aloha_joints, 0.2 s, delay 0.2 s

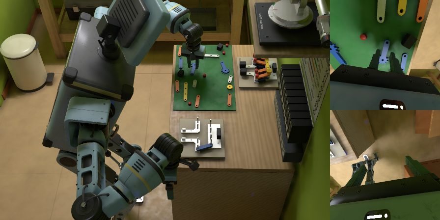R joints 105 87 -66 133 -80 101 -133, 329 -383 222, 0 0 -100, 0 -100 0, 110. L joints 94 76 -87 118 -103 77 121, 397 384 42, 0 0 -100, -97 22 0, 27. Torso joints 427. Base. Camera 417 -1182 1563, -7 64 -76, 100 5 -5
[1.642, 1.329, -1.526, 2.067, -1.794, 1.350, 2.106, 0.24, 1.840, 1.523, -1.154, 2.329, -1.396, 1.763, -2.320, 1.00, 0.427, 0.000, 0.000, 0.000]

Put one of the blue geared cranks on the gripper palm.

[1.604, 1.309, -1.541, 2.042, -1.828, 1.309, 2.111, 0.24, 1.840, 1.523, -1.154, 2.329, -1.396, 1.763, -2.320, 1.00, 0.427, 0.000, 0.000, 0.000]
